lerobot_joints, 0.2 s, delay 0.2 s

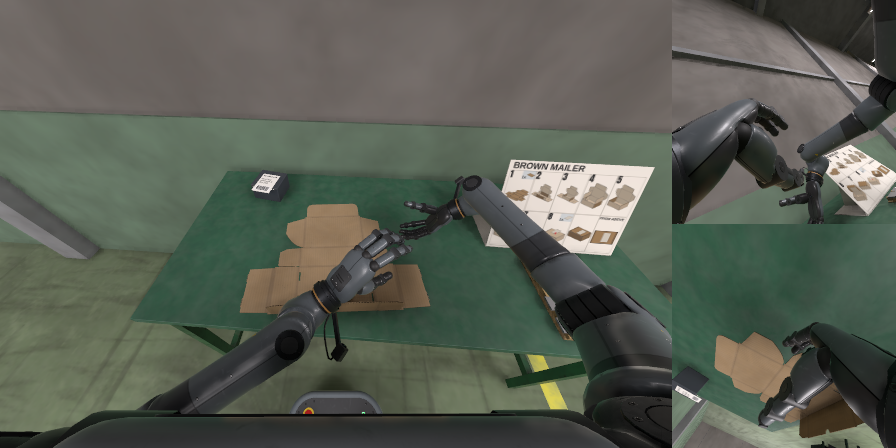R joints 33 48 -27 72 101 -73 105, 635 -233 120, 18 98 -11, -2 -11 -99, 96, tips 17 -13 122, 29 106 123, 6 107 125, -18 107 121. L joints -4 33 -52 137 71 5 -51, 370 -118 273, 47 -84 -29, -22 20 -95, 70, tips 17 -3 123, 27 -90 125, 6 -90 124, -17 -91 121. Torso joints 765. Base. Head 0 49. Camera 128 0 667, 66 0 -75, 0 -100 0
{"right_j1.pos": 32.5, "right_j2.pos": 48.4, "right_j3.pos": -26.8, "right_j4.pos": 72.3, "right_j5.pos": 100.7, "right_j6.pos": -73.2, "right_j7.pos": 105.3, "right_grip.pos": 100, "right_thumb_x.pos": 17.1, "right_thumb_y.pos": -13.0, "right_thumb_z.pos": 121.8, "right_index_x.pos": 29.1, "right_index_y.pos": 106.2, "right_index_z.pos": 123.4, "right_middle_x.pos": 5.6, "right_middle_y.pos": 106.7, "right_middle_z.pos": 124.8, "right_ring_x.pos": -18.0, "right_ring_y.pos": 107.3, "right_ring_z.pos": 121.3, "left_j1.pos": -4.1, "left_j2.pos": 32.6, "left_j3.pos": -52.4, "left_j4.pos": 137.4, "left_j5.pos": 71.5, "left_j6.pos": 4.9, "left_j7.pos": -50.7, "left_grip.pos": 73, "left_thumb_x.pos": 16.9, "left_thumb_y.pos": -3.5, "left_thumb_z.pos": 123.4, "left_index_x.pos": 27.5, "left_index_y.pos": -89.5, "left_index_z.pos": 124.9, "left_middle_x.pos": 5.6, "left_middle_y.pos": -90.3, "left_middle_z.pos": 124.5, "left_ring_x.pos": -16.5, "left_ring_y.pos": -90.7, "left_ring_z.pos": 120.7, "t1.pos": 764.7, "forward.pos": 0.0, "left.pos": 0.0, "turn_left.pos": 0.0, "pan.pos": -0.1, "tilt.pos": 48.8}

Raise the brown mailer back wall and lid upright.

{"right_j1.pos": 32.5, "right_j2.pos": 48.4, "right_j3.pos": -26.8, "right_j4.pos": 72.2, "right_j5.pos": 100.7, "right_j6.pos": -73.2, "right_j7.pos": 105.3, "right_grip.pos": 100, "right_thumb_x.pos": 17.4, "right_thumb_y.pos": -12.8, "right_thumb_z.pos": 122.3, "right_index_x.pos": 29.1, "right_index_y.pos": 106.4, "right_index_z.pos": 123.3, "right_middle_x.pos": 5.6, "right_middle_y.pos": 106.4, "right_middle_z.pos": 124.8, "right_ring_x.pos": -17.9, "right_ring_y.pos": 106.6, "right_ring_z.pos": 121.2, "left_j1.pos": -5.8, "left_j2.pos": 26.6, "left_j3.pos": -53.8, "left_j4.pos": 135.5, "left_j5.pos": 39.7, "left_j6.pos": -22.7, "left_j7.pos": -23.2, "left_grip.pos": 73, "left_thumb_x.pos": 17.0, "left_thumb_y.pos": -3.5, "left_thumb_z.pos": 123.3, "left_index_x.pos": 27.7, "left_index_y.pos": -89.7, "left_index_z.pos": 124.9, "left_middle_x.pos": 5.6, "left_middle_y.pos": -90.5, "left_middle_z.pos": 124.4, "left_ring_x.pos": -16.0, "left_ring_y.pos": -90.6, "left_ring_z.pos": 120.7, "t1.pos": 764.9, "forward.pos": 0.0, "left.pos": 0.0, "turn_left.pos": 0.0, "pan.pos": -0.3, "tilt.pos": 48.9}
